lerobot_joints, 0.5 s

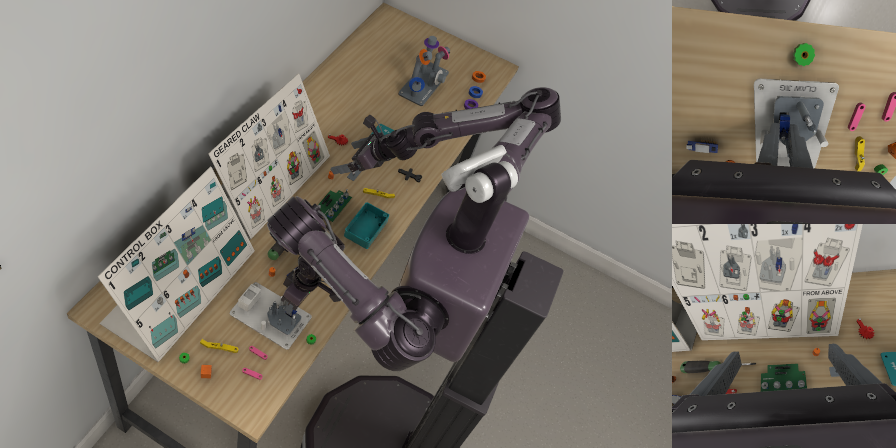R joints 54 104 -78 131 -23 -25 -75, 459 -391 211, 71 -3 -71, -4 -100 0, 110. L joints 110 -11 -142 107 -41 -1 -164, 386 32 61, 16 12 -98, 7 99 13, 11. Torso joints 792. Base. Camera 35 914 1674, 18 -58 -79, -88 -45 13
{"right_j1.pos": 53.7, "right_j2.pos": 104.4, "right_j3.pos": -77.8, "right_j4.pos": 130.6, "right_j5.pos": -22.7, "right_j6.pos": -25.4, "right_j7.pos": -75.4, "right_grip.pos": 100, "left_j1.pos": 110.5, "left_j2.pos": -10.9, "left_j3.pos": -142.3, "left_j4.pos": 106.9, "left_j5.pos": -41.1, "left_j6.pos": -0.8, "left_j7.pos": -164.1, "left_grip.pos": 10, "t1.pos": 792.0, "forward.pos": 0.0, "left.pos": 0.0, "turn_left.pos": 0.0}

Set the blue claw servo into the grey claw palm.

{"right_j1.pos": 53.6, "right_j2.pos": 104.2, "right_j3.pos": -77.9, "right_j4.pos": 130.5, "right_j5.pos": -22.5, "right_j6.pos": -25.5, "right_j7.pos": -75.5, "right_grip.pos": 100, "left_j1.pos": 106.3, "left_j2.pos": -10.8, "left_j3.pos": -139.0, "left_j4.pos": 105.9, "left_j5.pos": -48.8, "left_j6.pos": -5.5, "left_j7.pos": -163.9, "left_grip.pos": 0, "t1.pos": 793.3, "forward.pos": 0.1, "left.pos": 0.0, "turn_left.pos": 0.0}
